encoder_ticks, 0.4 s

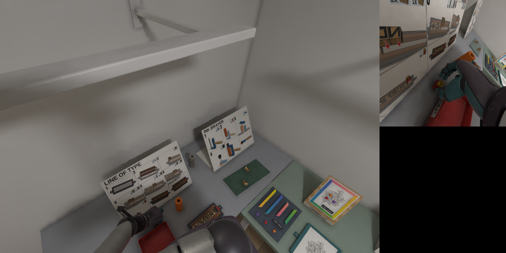R joints -85 88 -40 105 -140 -25 -85, 362 151 39, 0 0 -100, 42 -91 0, 32, tips 15 24 124, 23 72 125, 6 70 125, -10 40 66, -21 39 59. Torso joints 880. Base. Camera 15 120 971, 65 -32 -68, -44 -90 0
1085,3047,1592,3246,460,1764,1076,32,15,24,124,23,72,125,6,70,125,-10,40,66,-21,39,59,880,0,0,2048

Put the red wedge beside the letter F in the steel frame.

1085,3048,1592,3246,460,1764,1077,22,15,28,124,23,64,125,6,64,125,-11,40,66,-21,39,59,880,0,0,2048
